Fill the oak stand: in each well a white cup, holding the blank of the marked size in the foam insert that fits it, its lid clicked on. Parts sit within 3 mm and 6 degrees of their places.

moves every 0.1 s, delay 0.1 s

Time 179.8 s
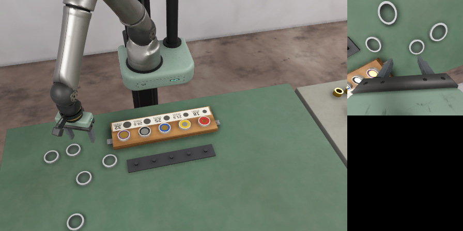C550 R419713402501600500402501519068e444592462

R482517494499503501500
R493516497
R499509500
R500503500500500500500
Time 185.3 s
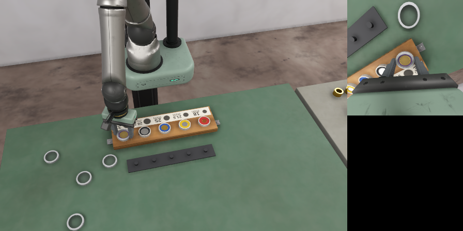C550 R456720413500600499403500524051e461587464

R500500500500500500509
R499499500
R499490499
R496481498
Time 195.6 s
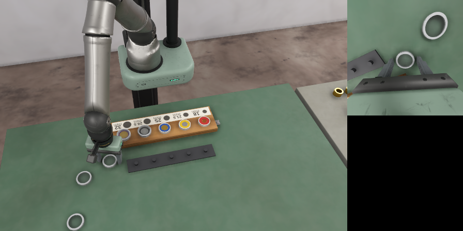C550 R445727388500600501401500511064e453600447

R500500500
R500500499500500500460
R500500500500500500460
R500500500500500500460
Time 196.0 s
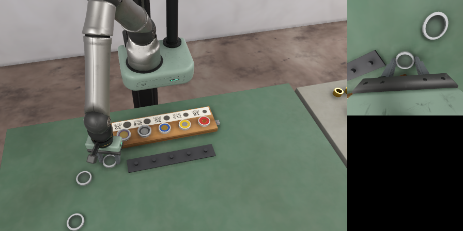C550 R445727388500600501401500511051e453600447

R500500500499500500490
R500498500500500500490
R500490500500500500490
R501480500500500500500e499491512
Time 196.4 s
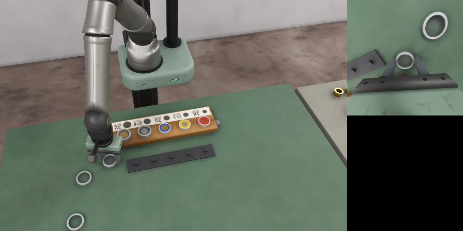C550 R445726388500600500401500511051e453599447

R506471505502499500500
R513467510504497500500
R526473517505496500500
R537481524506495500500
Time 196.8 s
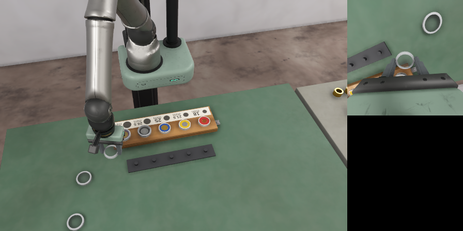C550 R449713391500600504400500509051e455594454

R542490527507495500500
R543497529507495500500
R543500529507495500500
R543500529507495499500
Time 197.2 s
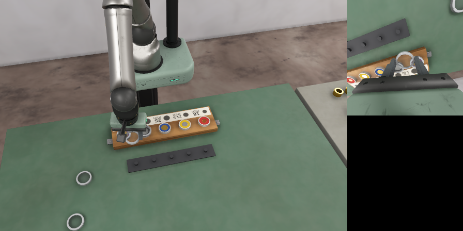C550 R468710404499599513400499501051e463589460

R543501528507495499500
R542502528506495500500
R538504525505496500500
R531507520505497500500
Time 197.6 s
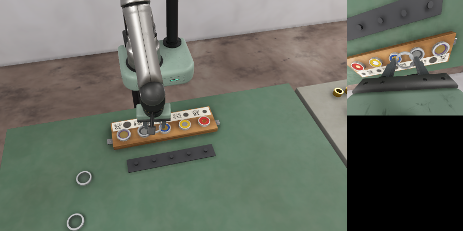C550 R487710416498597522400499493051e470587463

R518512512503498499500
R507515505
R501510501
hold
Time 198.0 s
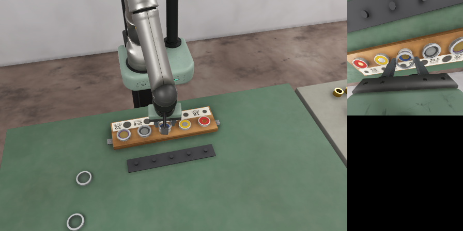C550 R494716421498597526400500491051e473589460

R500500500
hold
hold
R500504499501500501500
R500508500
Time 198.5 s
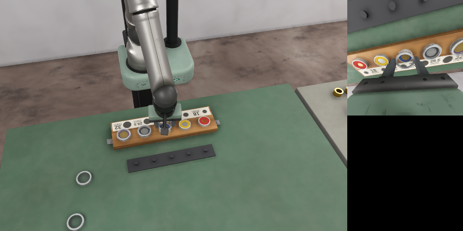C550 R494716421498597526400500491051e473589459

R499507502
R499503504499500500500
R500502503493500499500
R500503502487500498500
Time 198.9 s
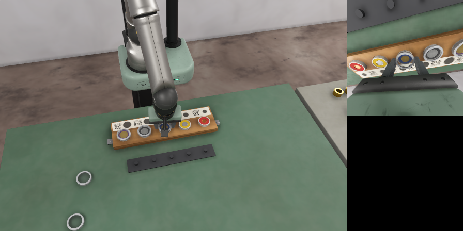C550 R493718421497597526400499491051e474590458

R500503502484499498500
R500504502485500499500
R500505501491500499500
R500507500
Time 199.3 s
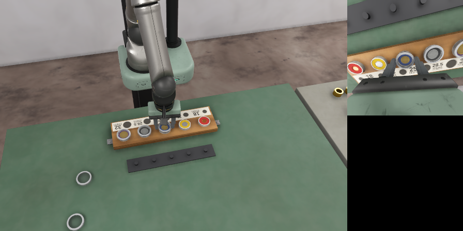C550 R493720422499600503400500490051e475586466

R500508499
R501511499
R500511500
hold
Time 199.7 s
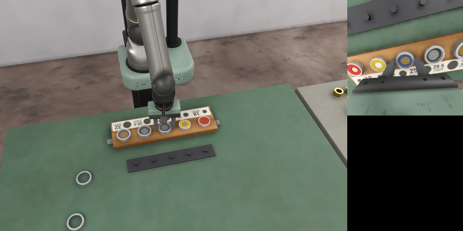C550 R493721422500600500400500490051e475586466

hold
R500505500
R500501500
R500500500
R500500500500500501510
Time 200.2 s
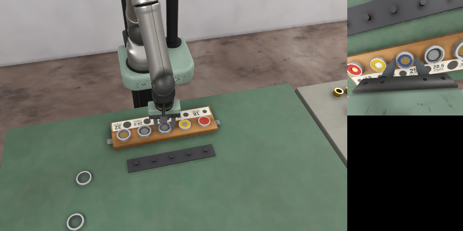C550 R493721422500600501400500490051e475586466

R501500500500500501509
hold
hold
R499499500
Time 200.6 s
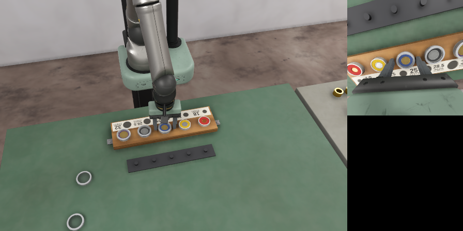C550 R494721422499600500400499490060e476586466

R499491500
R497482498
R487481490500501499500
R474486481500502500508
